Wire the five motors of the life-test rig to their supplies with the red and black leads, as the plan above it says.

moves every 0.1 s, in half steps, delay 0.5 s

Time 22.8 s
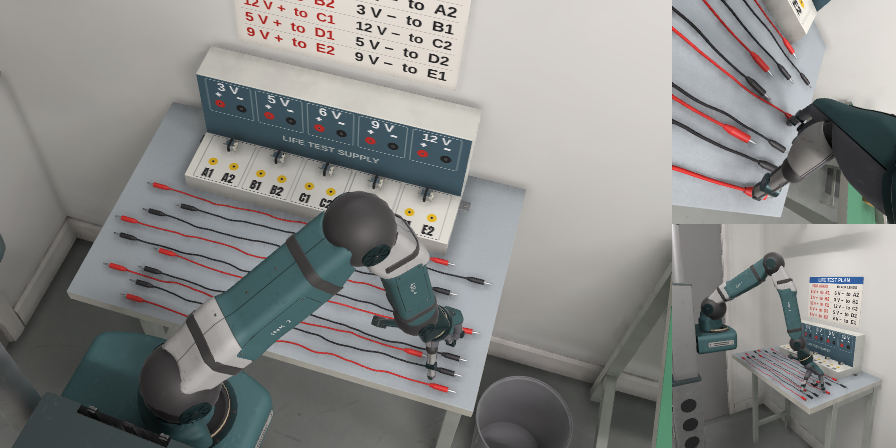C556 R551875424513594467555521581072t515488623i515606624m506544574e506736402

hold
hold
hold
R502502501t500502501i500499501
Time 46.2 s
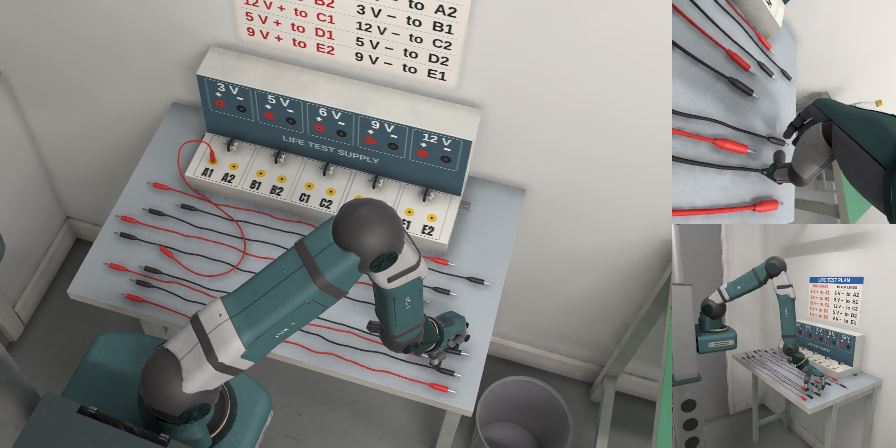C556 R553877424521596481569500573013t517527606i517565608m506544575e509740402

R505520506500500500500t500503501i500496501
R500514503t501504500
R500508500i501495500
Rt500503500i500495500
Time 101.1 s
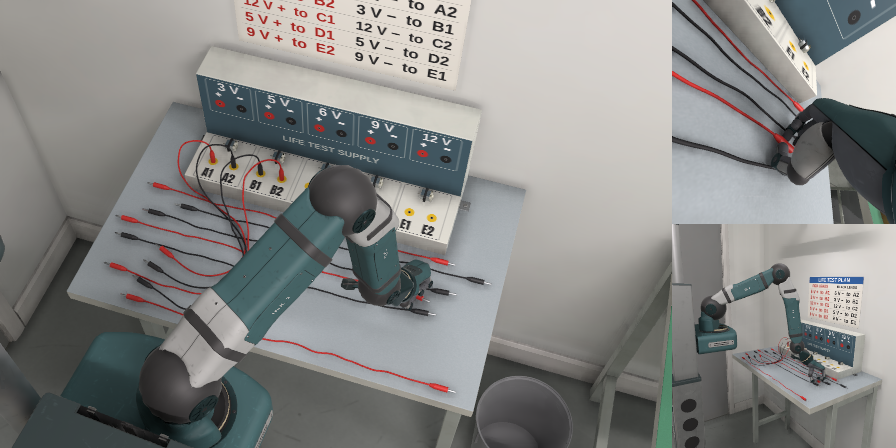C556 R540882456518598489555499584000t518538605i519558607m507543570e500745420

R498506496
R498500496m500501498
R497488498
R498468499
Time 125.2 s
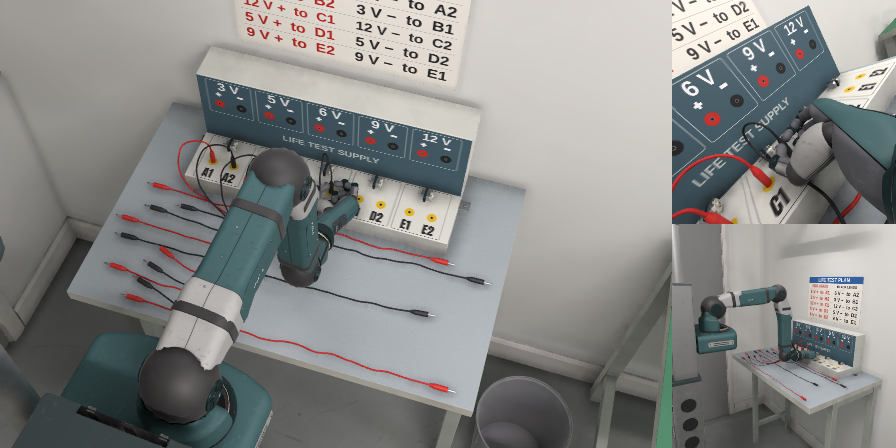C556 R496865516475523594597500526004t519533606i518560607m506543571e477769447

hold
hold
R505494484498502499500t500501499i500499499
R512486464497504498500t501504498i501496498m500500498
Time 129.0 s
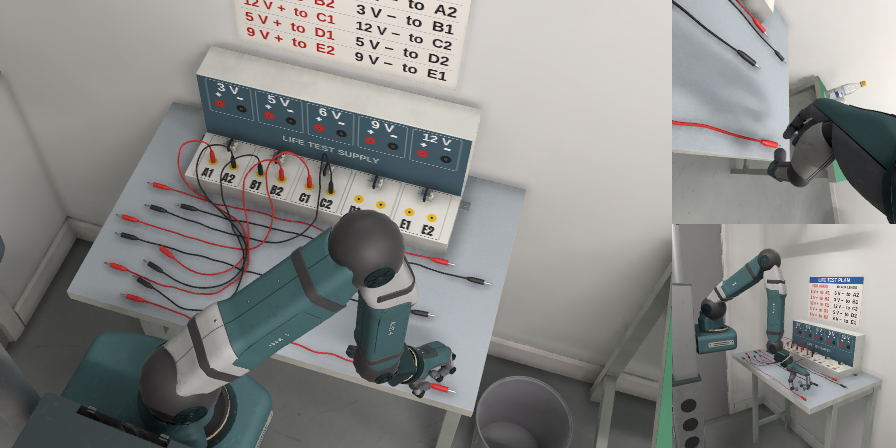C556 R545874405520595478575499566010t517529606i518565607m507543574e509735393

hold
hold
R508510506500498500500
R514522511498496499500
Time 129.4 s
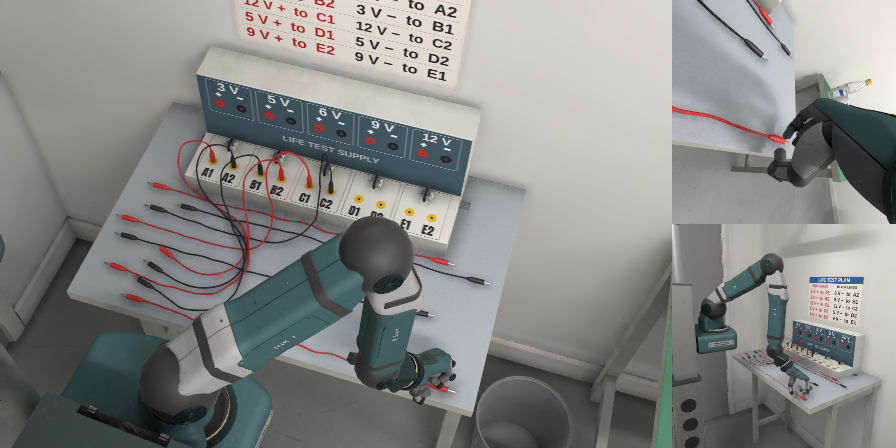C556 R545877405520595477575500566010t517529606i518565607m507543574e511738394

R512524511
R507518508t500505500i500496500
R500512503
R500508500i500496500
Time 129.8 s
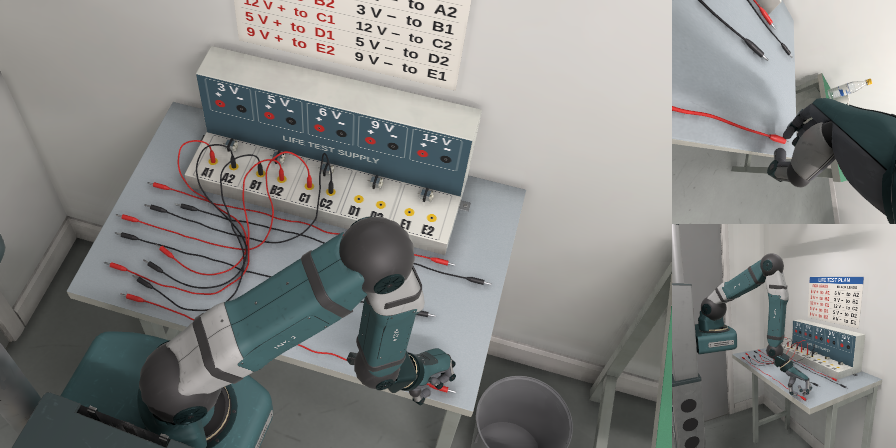C556 R545878405520595477575500566010t517529606i518565607m507543574e511738394

Ri500496501
hold
R498506499t500501500i500496501
Rt500497500i500496501
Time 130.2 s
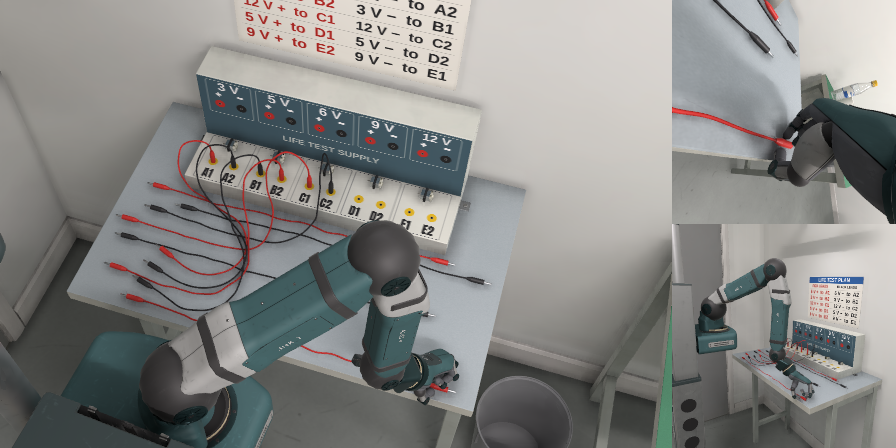C556 R547882407521595477574500568007t517531606i518563607m507543574e514743395

Rt501503498i501496498m500500499
Rt502510495i502491495m500500497
Rt502515492i503488492
Rt501513494i502488494m500500497
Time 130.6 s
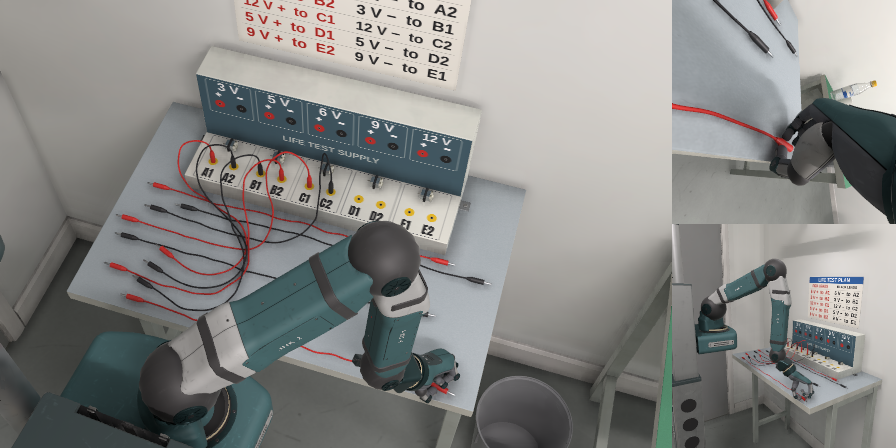C556 R548882407522595477574499567003t517534606i518560607m507543574e514743395

Ri503487493m500500497
Rm500500497
Rt501512495i502486493m500500497
R500504497m500500497
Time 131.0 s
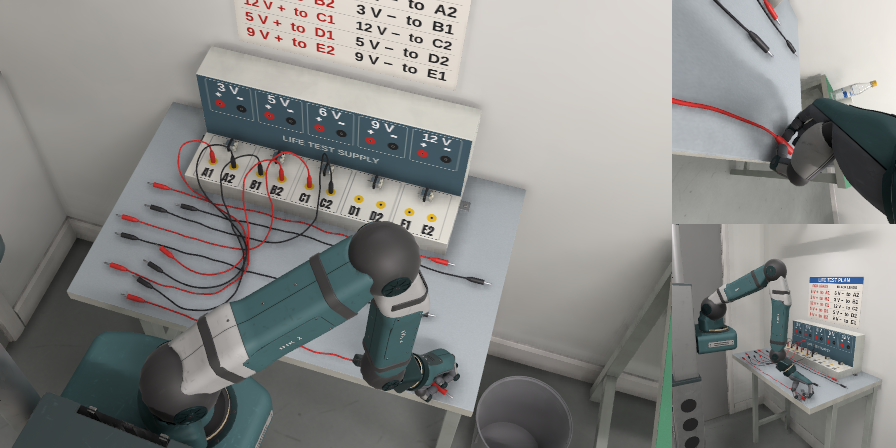C556 R548882407522595477574499567000t518536604i519558606m507543572e514743395

R500498497
R500490497t501512494m500500497
R498470499t501511494i503487492
R498450503t501507497i502491495m500501497
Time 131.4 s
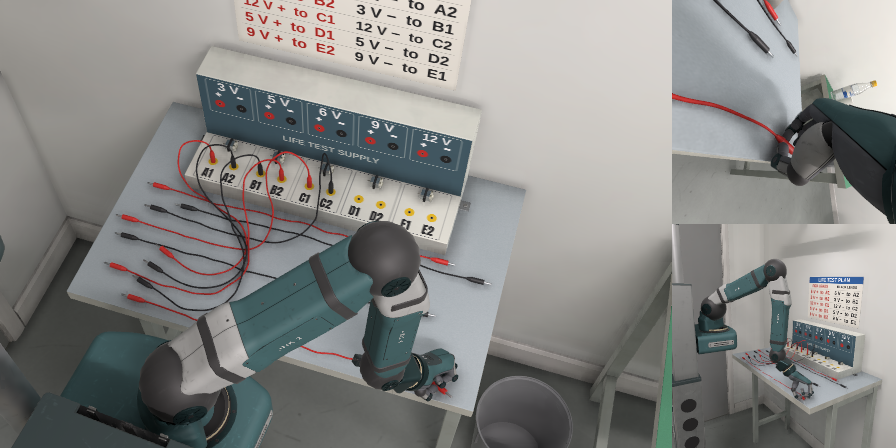C556 R548882407522595477574499567000t518538604i519557606m507543568e514743395

R492432517506502499500t500503498i501494496
R485418533512504497500t500503499m500501499
R472428554522506497500t500505498i501493496
R461448574530508497500t501507497i502492495
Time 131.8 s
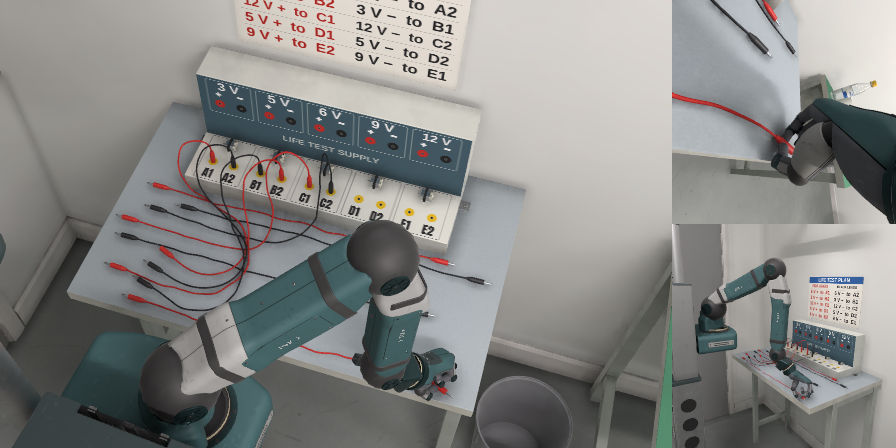C556 R548881407521595477574500568000t518538605i519557607m507544565e513742395

R454468583534508498500t501509496i502491494
R450480582537506501500t501510495i502489493
R447482580539506502500t501512494i502488492
R446480577538504503500t501513493i503486491
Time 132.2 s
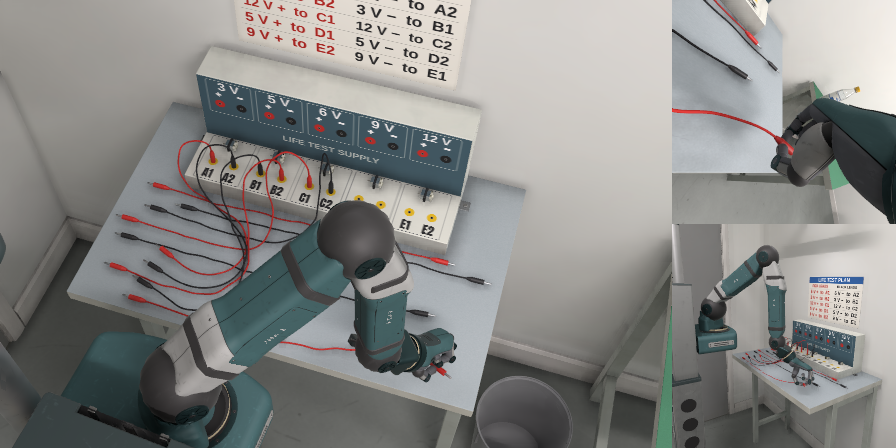C556 R544864414523596485575492565000t518536605i519557607m507545563e502727395

R445482572538502506500
R444484570538502506500t502514493i502485490
R443486568538502509500
R444488563537500511500
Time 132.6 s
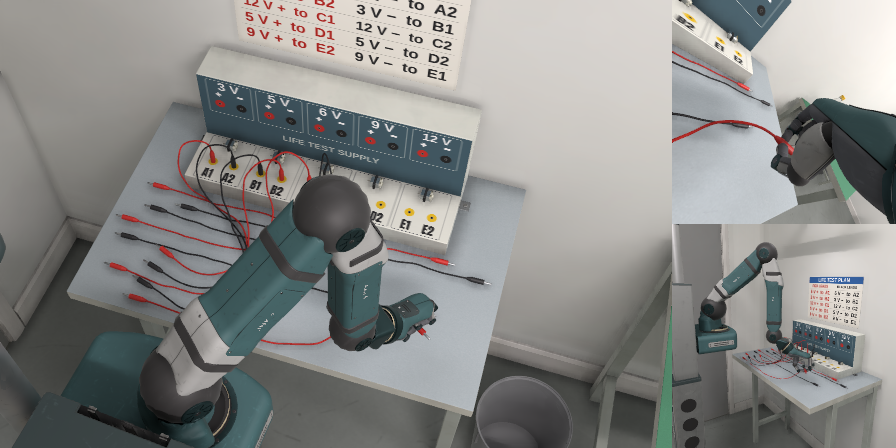C556 R536858430523597507578477558000t518537605i519557607m507545563e497726401

R442488559536498512500
R442484556535498514500
R439484554535496517500
R438486551535496517500
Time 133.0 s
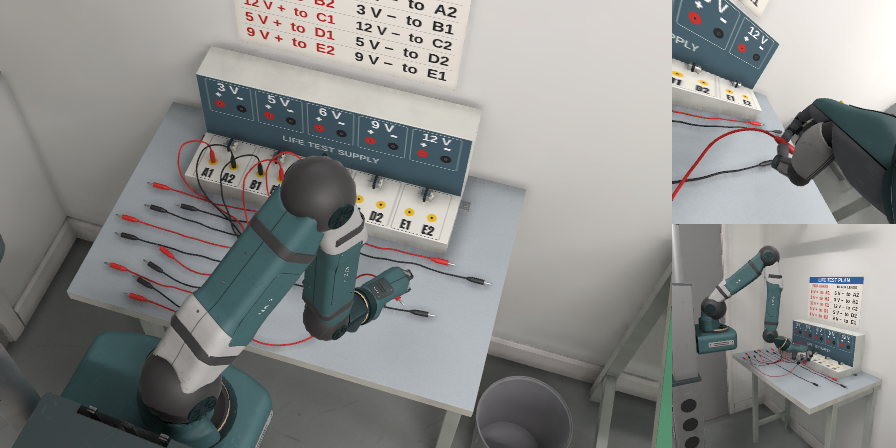C556 R524854446520592533581466548000t517537605i519556607m507545563e493727410

R444490550534496518500
R455492549534496518500
R468496551533498520500
R483498555531500521500t502512495i502486491
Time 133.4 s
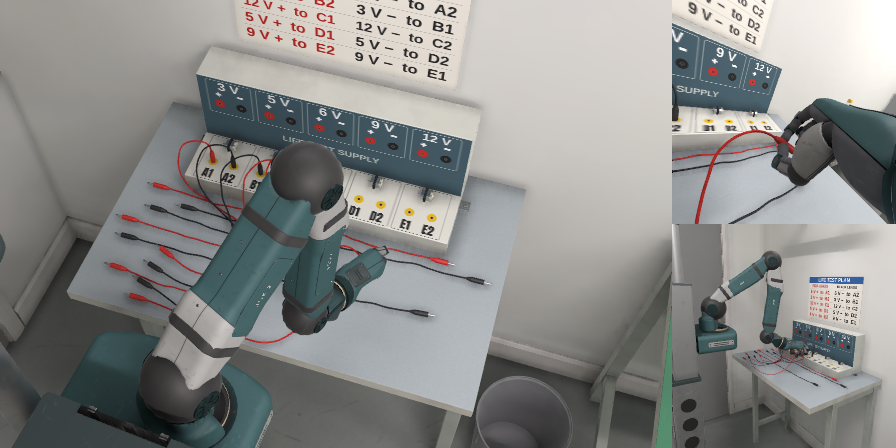C556 R511850461510580559584462538000t517538605i519557607m507545563e487732421

R496502558531502521500t502508497i502489493m500501499
R506504558531502521500t501504499i501492495
R514508558531504521500
R519508557531504521500
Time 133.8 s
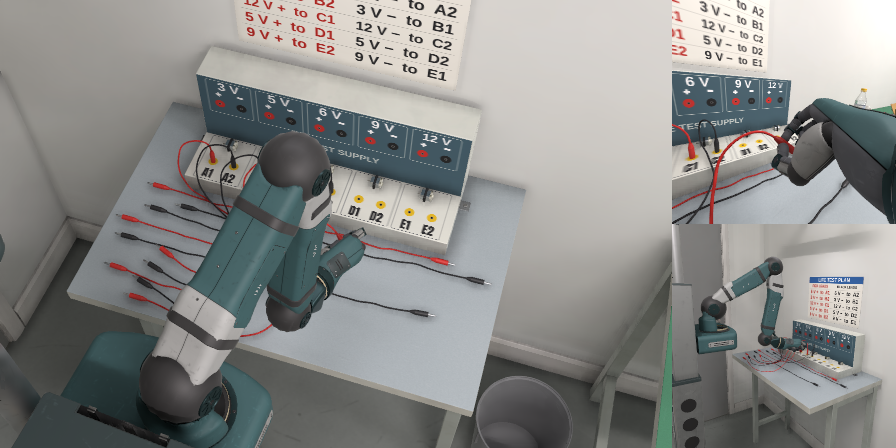C556 R501848471500566575588464531000t517538605i519557607m507545563e484737428

R522508557529502522500t501506498m500500501
R524508558529502522500t501508496i501490494
R524510558530502523500t501510495i502489493
R524514558530500523500t502512494i503488492
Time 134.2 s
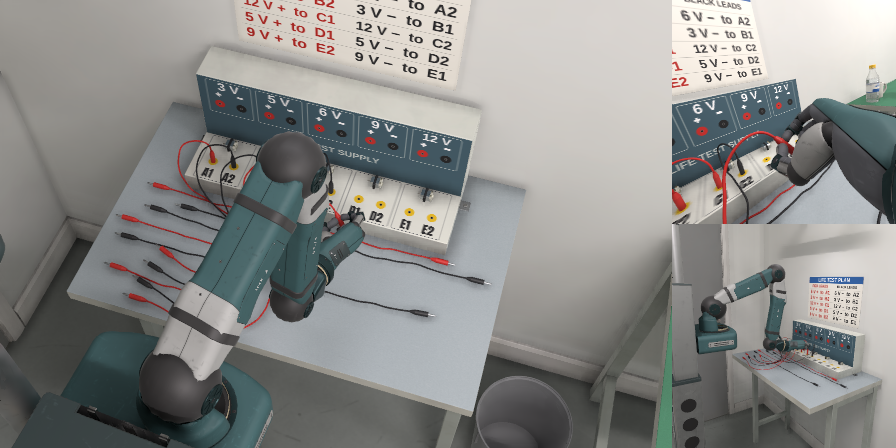C556 R501848484492546588594473523000t518537606i519556607m507546562e483745435

R522518554527500521500t502513494i503486491
R521520549525500519500t502514493i503485490
R518528539519500517500
R514536528513500513500i503485489
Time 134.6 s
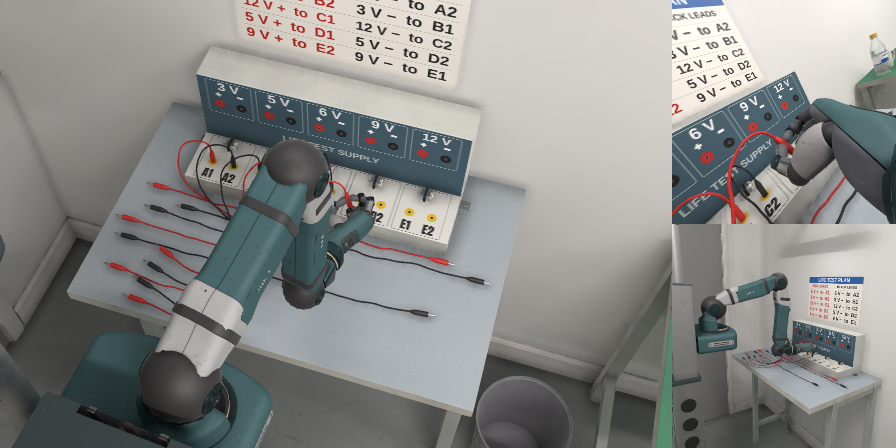C556 R505849497488523597597484516000t518536606i518556607m507546562e483754439

R509536514508500506500
R505528504
R503516500t502512494i503486490
R501506498t501508497i502490493m500500499
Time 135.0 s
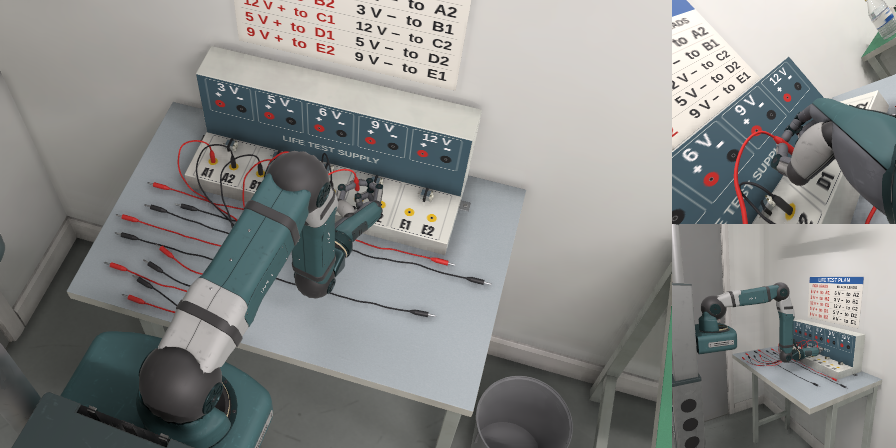C556 R510852509485501599599496515000t518537605i519556608m507546563e484766443

R500502500t500504499i501493495
hold
hold
Rt501506497m500500501
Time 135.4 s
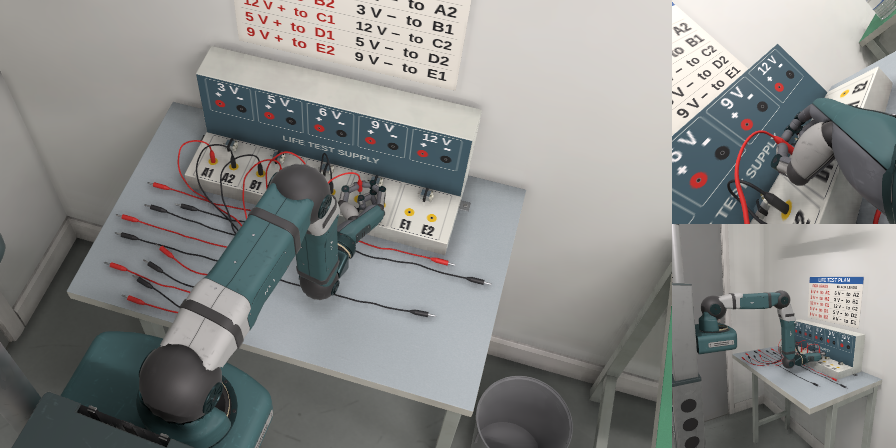C556 R511858512485495599599500515000t518537605i519556608m507546563e484776445

hold
hold
hold
R499506504488500496500
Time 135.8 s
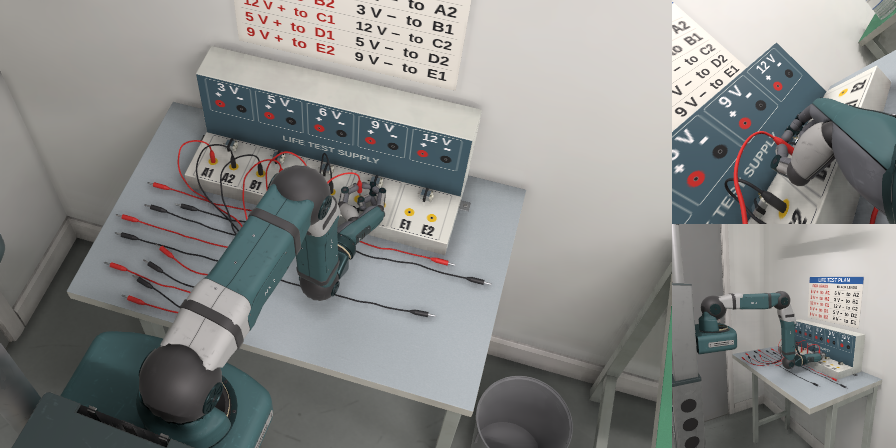C556 R511859512485495599599500515000t518536606i519556607m507546562e484777445

R497510508480500493500
R496512505486500495500
R498512503494500498500
R499510502
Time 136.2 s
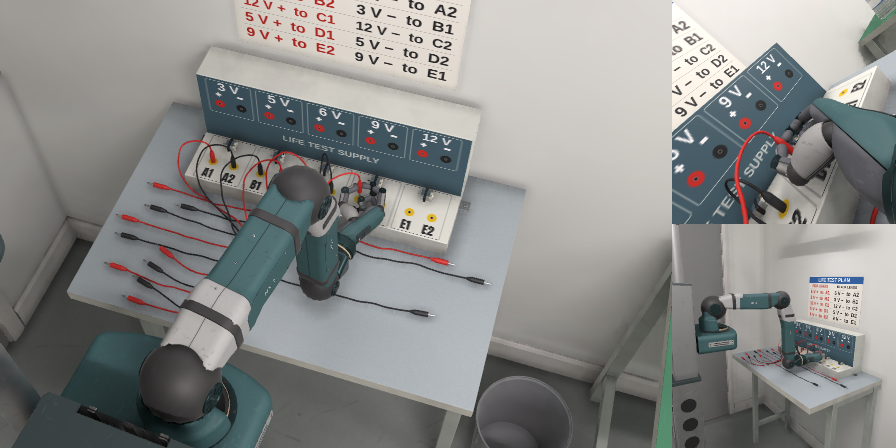C556 R511859512485495599599500515000t518536606i519556607m507546563e484777445

R498508499
R500506493
R503504490
R503504492
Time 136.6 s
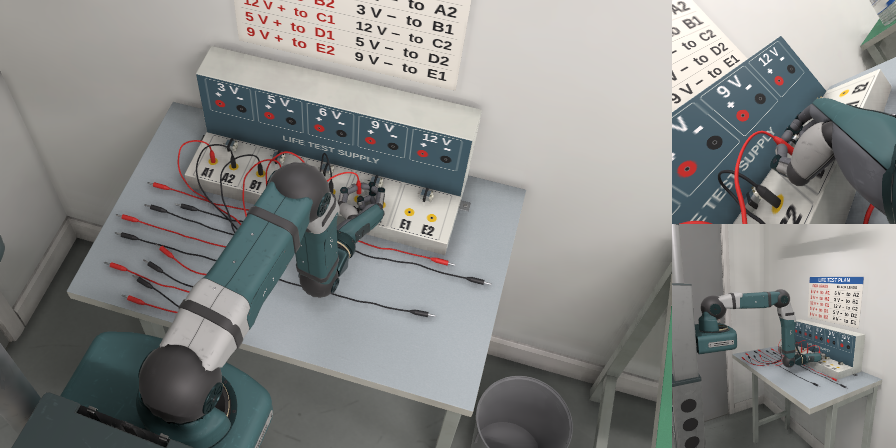C556 R511862513485505599599498516000t518536606i519556607m507546563e484775445

R501502496
R500502497500500500500
Rt500508497i502491494
Rt500507498i502492495
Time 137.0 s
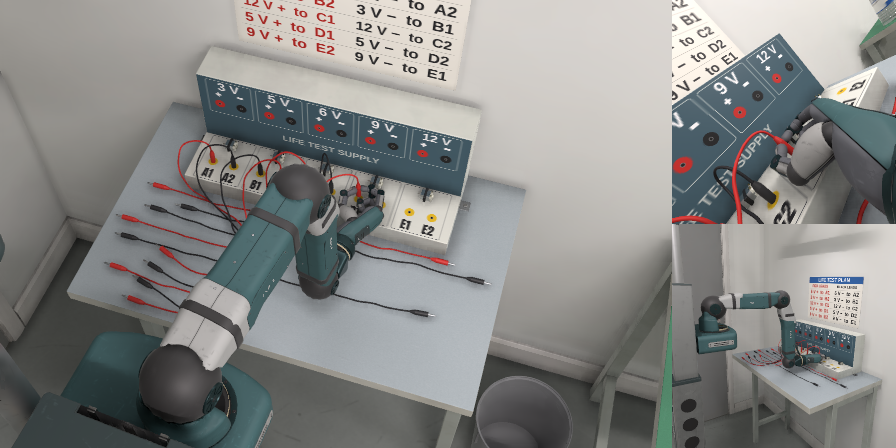C556 R511863512485505599599498515000t518536606i519556607m507546563e484776445

Rt500508497i502490494
Rt500506498i501492495
hold
Rt500508496i502490493
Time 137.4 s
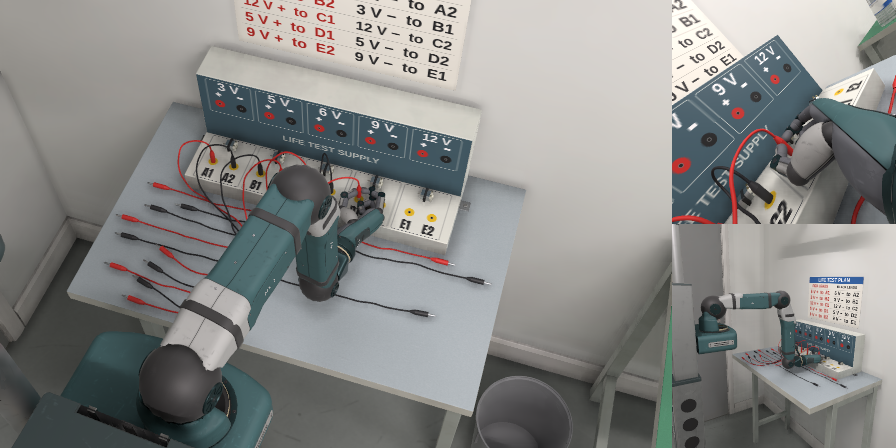C556 R511863511485505599599498515000t518536606i519556607m507546563e484777445

R501504498490500500500t501511494i503488491
R503506500480500500500t501513493i503486490
R503508500476500499500t502515492i504484489
R500510500478498499500t501512494i503487492
R500506500487498500500t500504498i501496497
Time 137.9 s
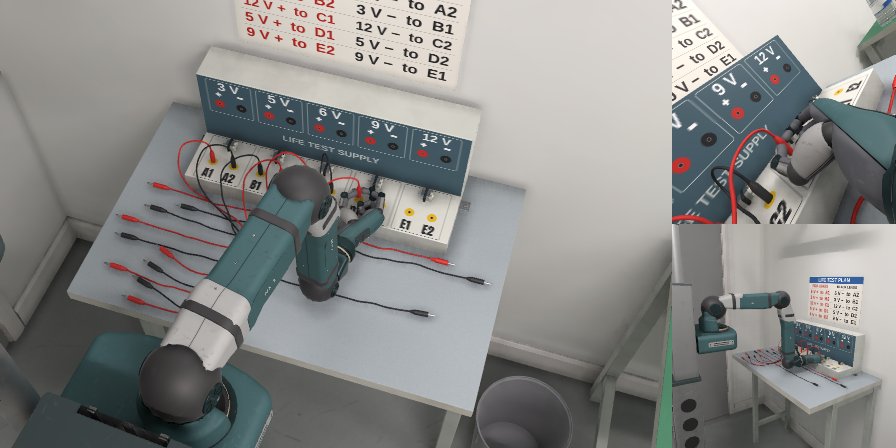C556 R511863511485505599599498515000t518536606i518556608m507546563e484777445

R498500499494500501500t500499500i500501500
R500486500t499496502i499503500
R500474503t499495501i499504500
R500476503
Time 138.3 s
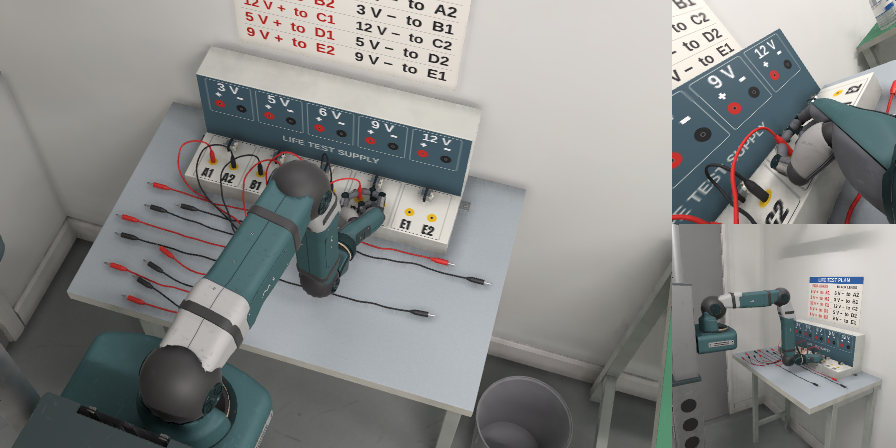C556 R511865511485517597599499515000t518536606i519556607m507546563e484772444

Rt500505499i501495500m500498512
Rt500506499i501495500
R500502500t500505499i501495500
R500502500t500498500i500495500
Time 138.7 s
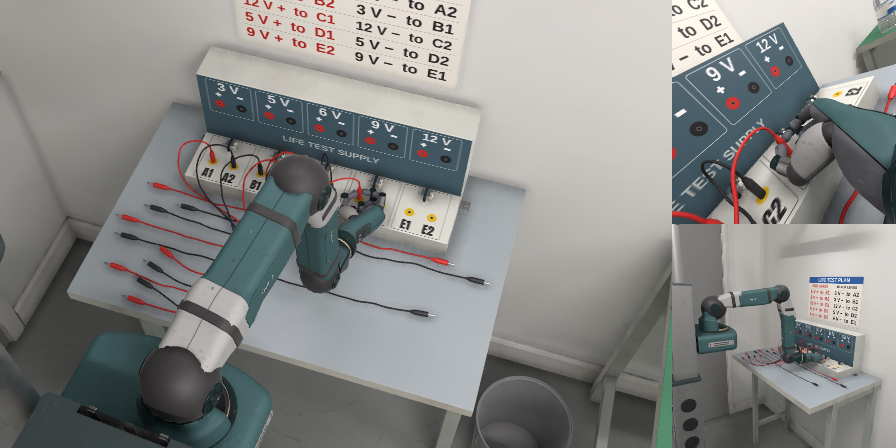C556 R511865511485523596599500516002t518535607i518558608m507546563e484768443

R500504500t500499499i500497499
R500506500t501506495i502493495m500500497
R499508502t501514492i502489492
R499512502t502518490i503484489m500500497
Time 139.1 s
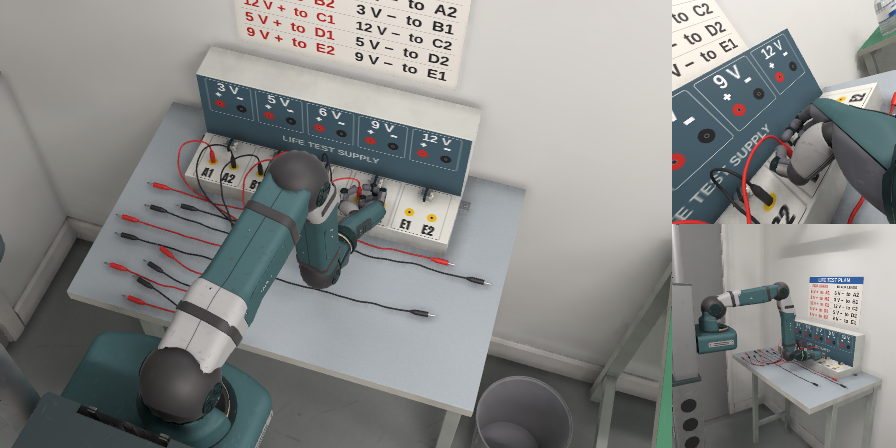C556 R511862512485523596599500516000t518536607i519557608m507543572e484766443

R500518500m500500497
R501522498m500500497
R501522498m500500497
R500520497m500500497
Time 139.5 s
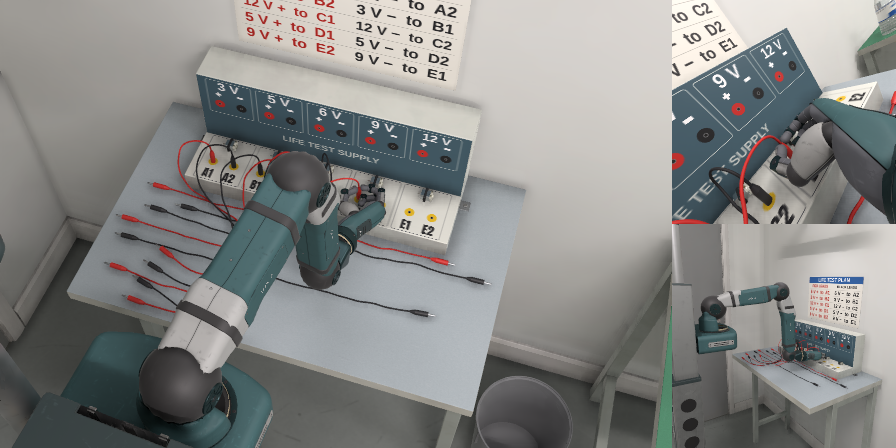C556 R511862512485522596599500516000t518535606i519554607m507544574e484766443

hold
R498518499t500511495i502491493m499500500
R498514499t498500499i499503498m500500505
R500512497t498492502i499512500m500500506
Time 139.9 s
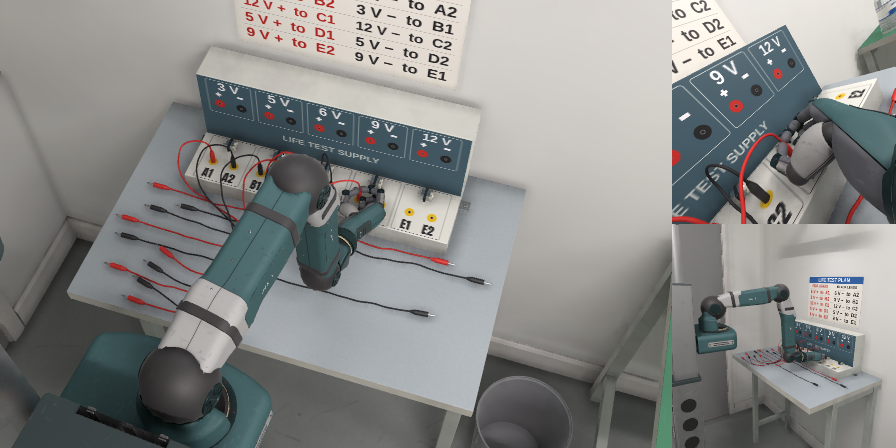C556 R511864512485522596599500516000t519537605i520553607m507544570e484768444

R500508497t497490502i498513500m500500505
R500494500t497492502i498511501
R497486500t499496501i499504501m500500502
R497490500t500499500i500500501
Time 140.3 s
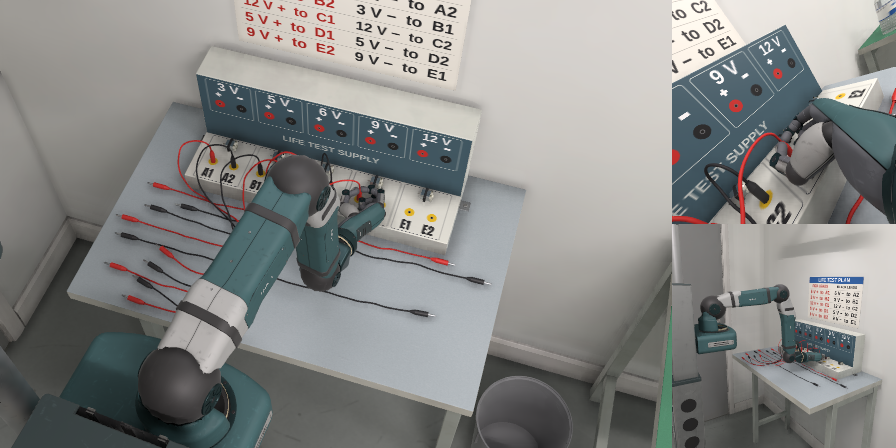C556 R511864512485522596599499516000t520537605i519553607m506544567e484769444

R502496501500500500500
R502498501i500499500
hold
hold
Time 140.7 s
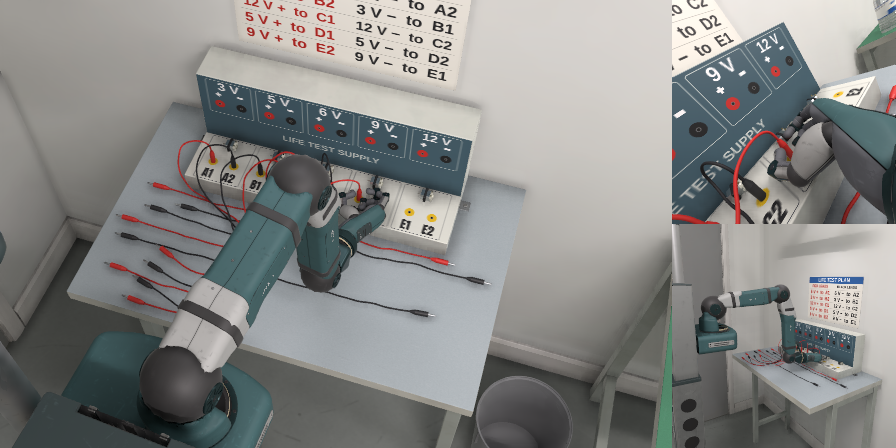C556 R511865512485523596599500516012t517528606i517566607m506544573e484769443

hold
R503494482498502499500t500502499i500498499
R506488462495504496500t501504499i501495498m500500498
R511486453490504490500t500502499i500498499m499500500
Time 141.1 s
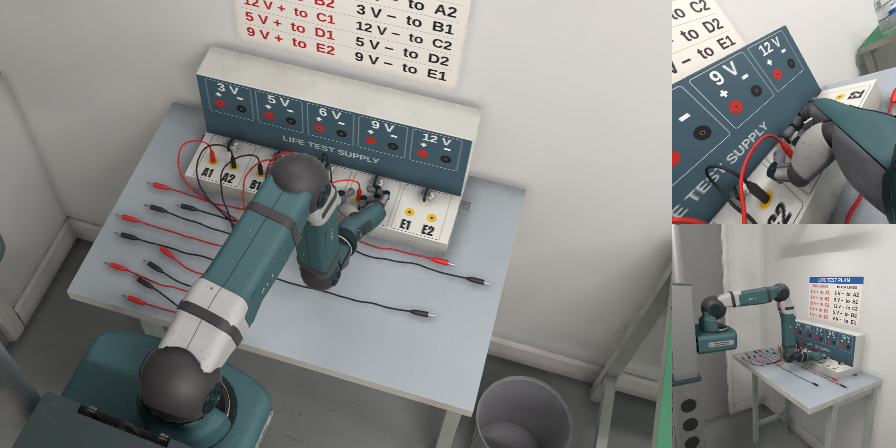C556 R511863512485523596599500516013t517527606i517567608m507543574e484767443

R515488451482502484500t501504499i501496499m500500498
R518492453476502479500t500499501i500502501m500500501
R518496456473500477500
R515498461471498478500
R515500464471496478500
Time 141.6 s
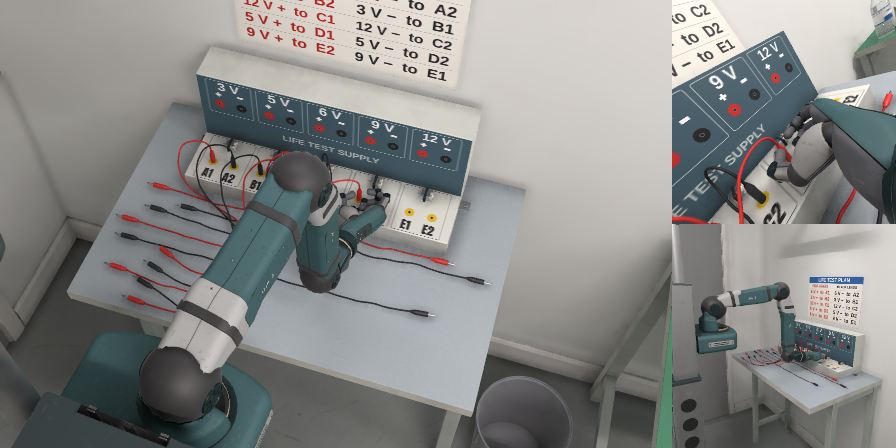C556 R512862508486524596599499515011t517529606i518565607m507543574e485765442

R515500467471496478500
R517502465470496480500
R516502462470494480500
R517500465470494480500
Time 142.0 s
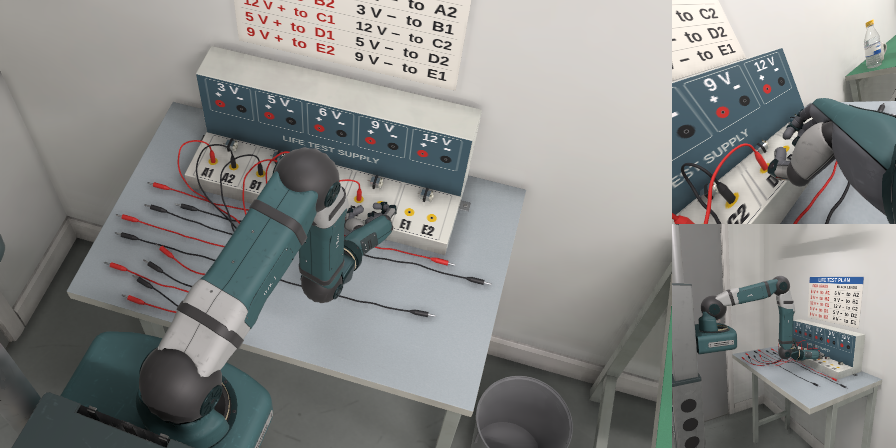C556 R515861497492542591598487515009t518530606i518564607m506543574e488758438

R519502465469494481500
R518504463469492481500
R517502465471492483500
R517502465471490483500
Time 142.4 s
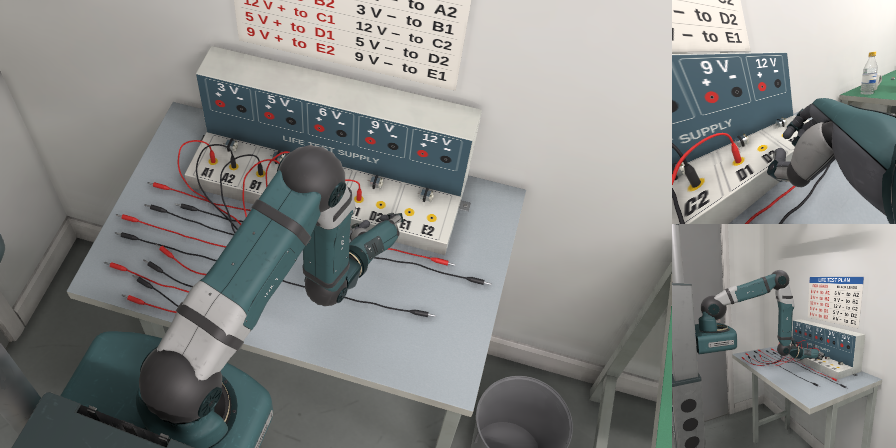C556 R519862489498561579595476522010t518529606i518565608m506543574e490751433

R518502463468490483500
R519502465469488484500
R519502465469488484500
R518504463468488486500
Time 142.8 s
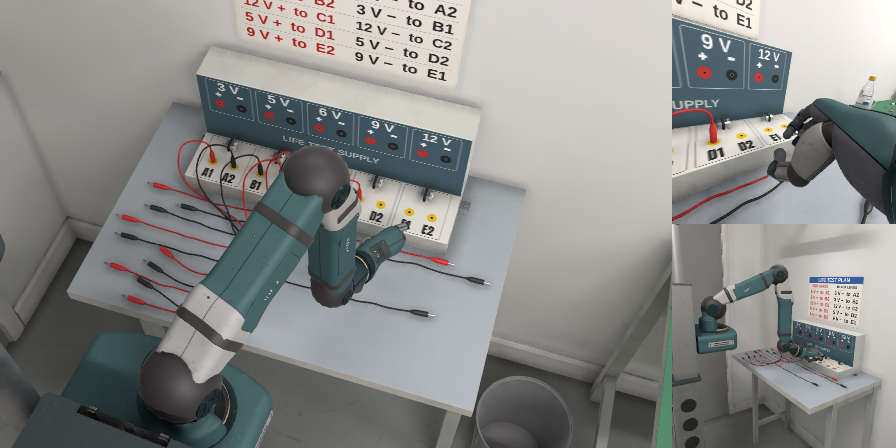C556 R523863480504578563589469533010t518529606i518565608m506543574e491745429

R518504463470486487500
R518504463470486487500
R519504462468484489500
R519504462468484489500
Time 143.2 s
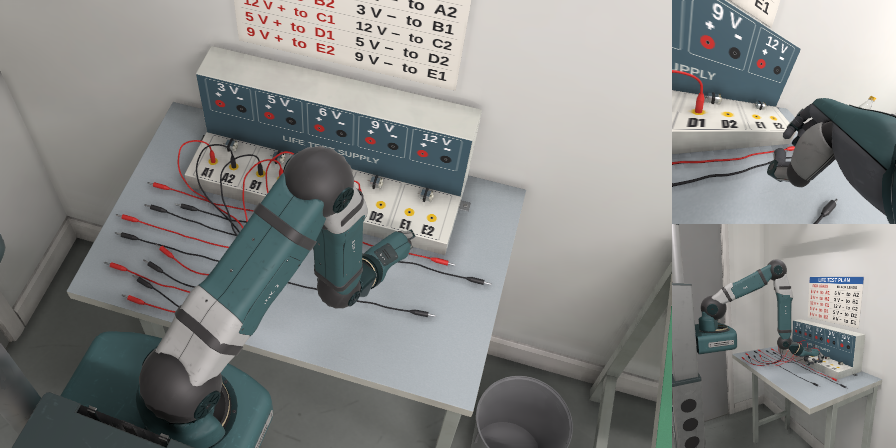C556 R527864472510589545582467547011t518529606i518565608m506543574e492740424

R519504462470482490500
R518506463470482490500
R519506462470482490500
R519508462472482491500
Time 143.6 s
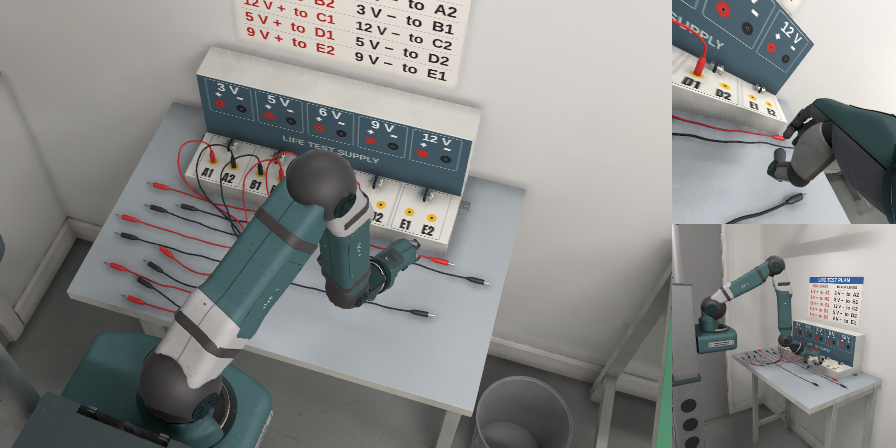C556 R531865463516596525573471562011t518529606i518565608m506543574e493736420

R518516463473482492500
R515524467475482493500
R512534474481486495500
R509540482488492499500
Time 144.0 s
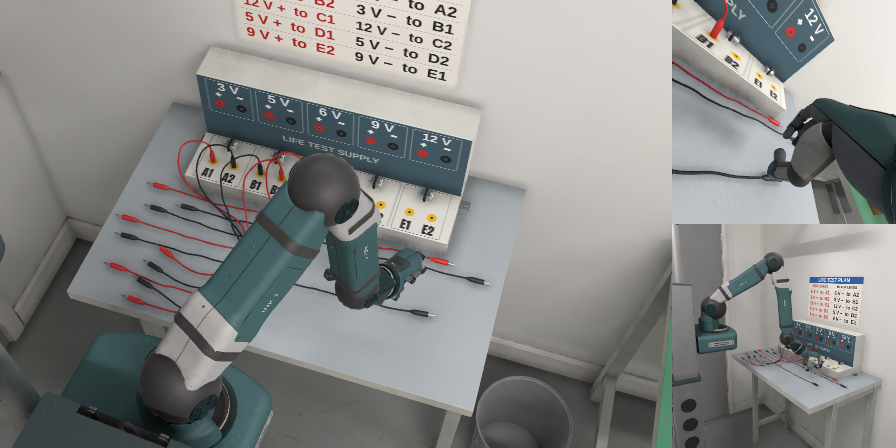C556 R534866455522597505562482576011t518529606i518565608m506543574e494733416

R504534491
R501524496
R500512497500500500500
R500504500
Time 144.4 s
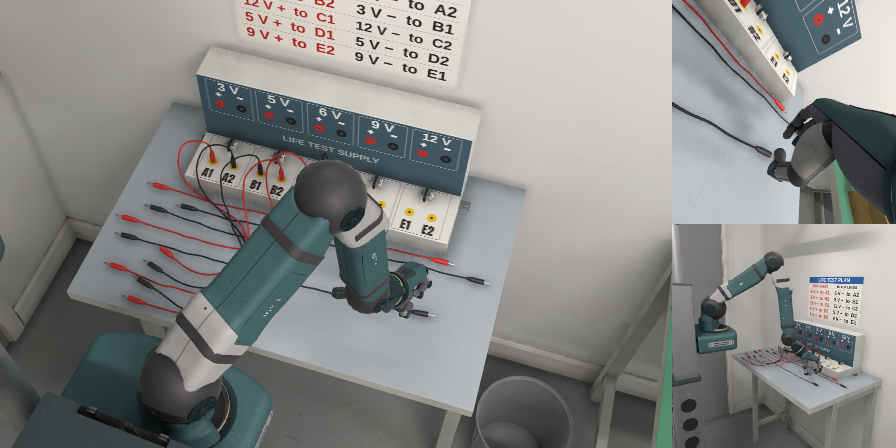C556 R538870446529595489550495587011t518529606i518565608m506543574e497734413

hold
hold
hold
R507512510500498500500
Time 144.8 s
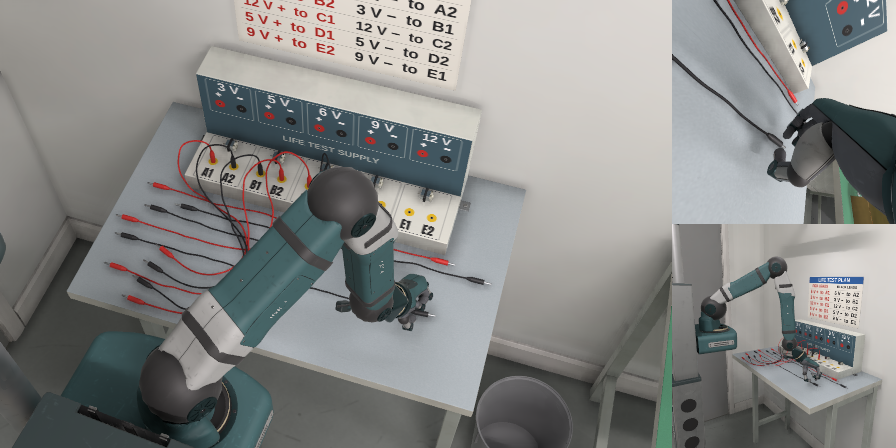C556 R539877444530594484547500588011t518529606i518565608m506543574e501739415

R513524520
R509526517
R504520508t500505500i500495500
R500514503
R500510500i500495500
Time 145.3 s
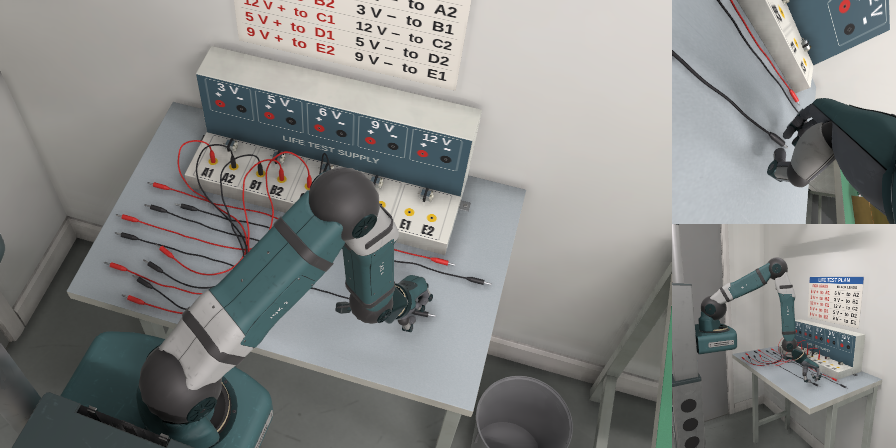C556 R539877444530594484547500588011t518529606i518565608m506543574e501740415

Ri500496501
Ri500496501
Rt500501500i500496501
Rt500502500i500496501
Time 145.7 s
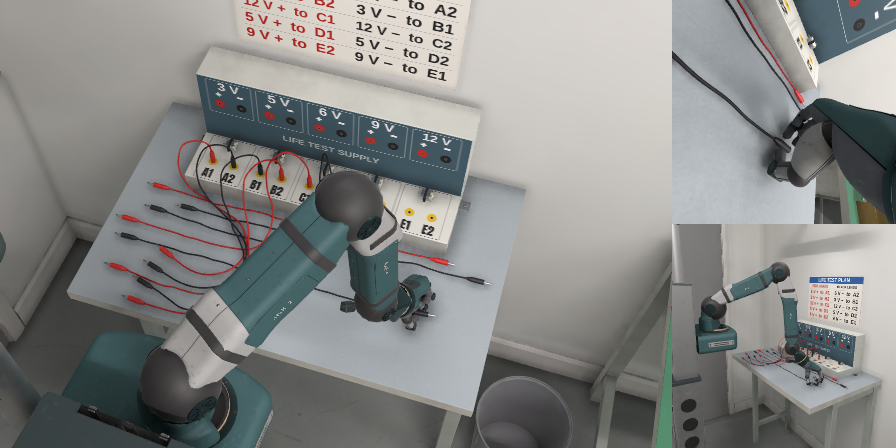C556 R542882447530594485546500589007t518531606i518563607m506543574e503745417

Rt501500500i500500501
Rt501504498i501496498m500500499
Rt502510495i502490495m500500497
Rt502514492i503486492
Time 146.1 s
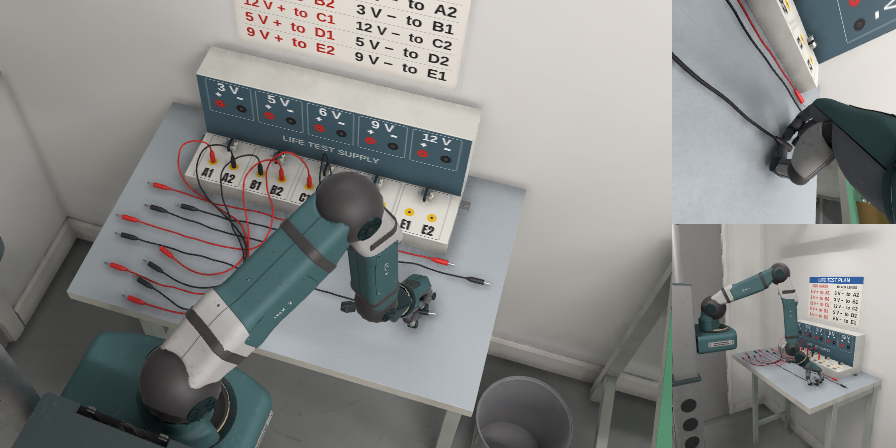C556 R542882447530594485546499589003t517534606i518560607m506543574e503745417

Rm500500497
Rt501513493i503486493m500500497
R499506494m500500497
R499498494m500500497
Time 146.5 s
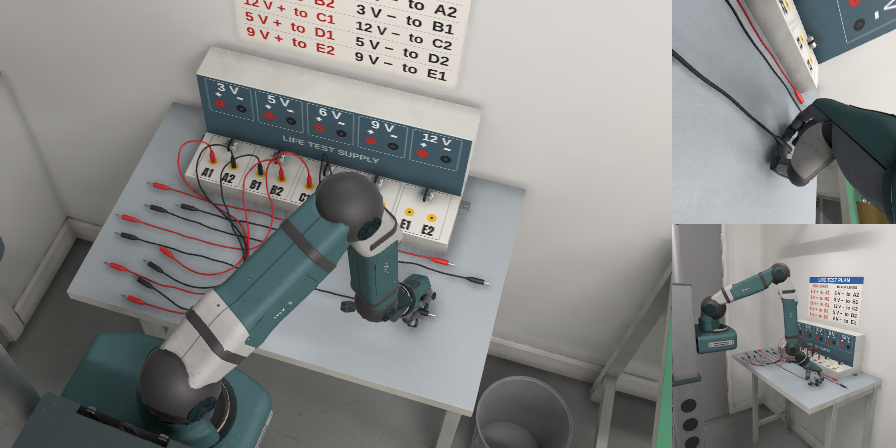C556 R542882447530594485546499589001t517535606i518559607m506543574e503745417

R498486496m500500497
R500468497
R499448502503502500500t500509495i502490494m500500497
R499432512509506502500t500504497i502494496m500500497
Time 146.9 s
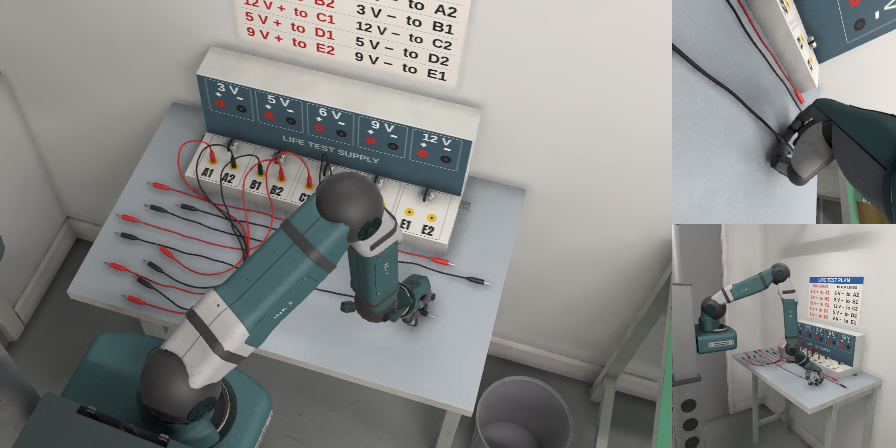C556 R542882447530594485546499589000t518537605i519558606m506544570e503745417

R495428519516512502500t499504498i501494497
R492442527525518504500t500504498m500501498
R489462532528520506500
R487478533530520507500t500505498i501493496m500501499
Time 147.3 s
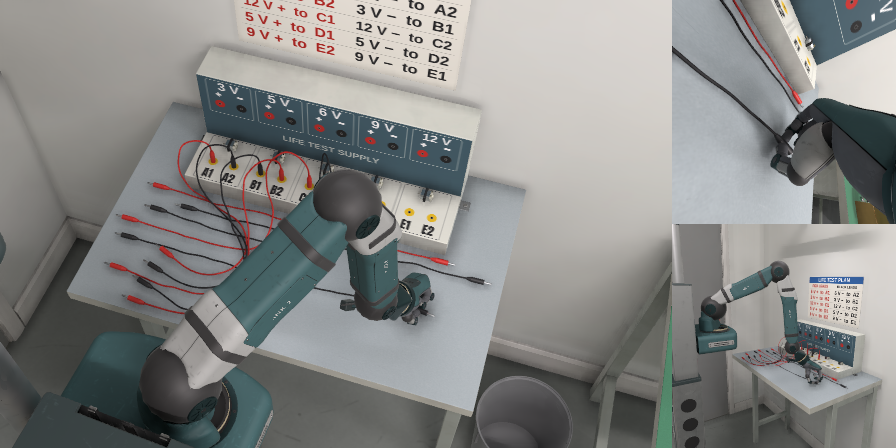C556 R541879447530594485546500589000t518537605i518557607m507544566e501742416

R487486533531520506500i501494496
R487492533532518507500t501507498i502492496
R487494533531518509500t501509497i502490495
R489494534531516509500t501507497i502492495
